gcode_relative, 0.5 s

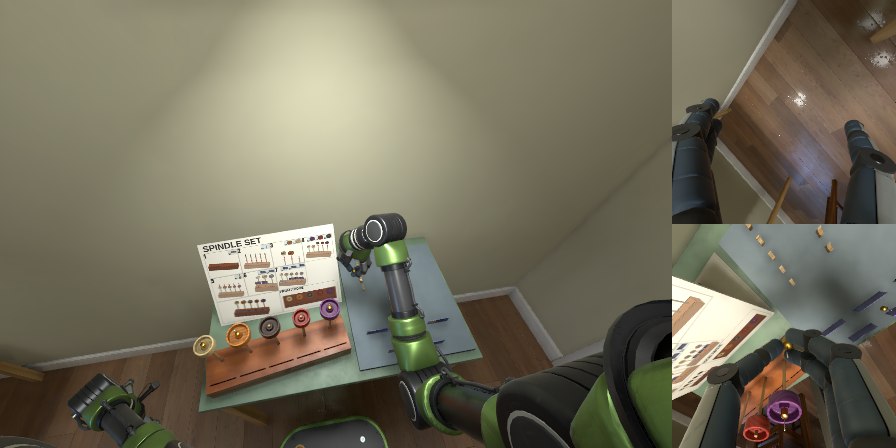R 523 -126 1026, 0 -1 -100, -57 -82 1, 0, tips 0 -9 145, 12 10 146, -12 7 146. L 322 558 741, 30 29 -91, -71 -57 -42, 126, tips 0 75 145, 12 -74 147, -12 -74 147. Base. Head -9 49. Camera 110 -11 1716, 65 -10 -75, -15 -99 0

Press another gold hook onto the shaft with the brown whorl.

T1 G91 G1 X-32.9 Y81.9 Z26.9 A0.2 B0.0 C4.4 S0.0
T2 G91 G1 X0.0 Y0.3 Z-0.2
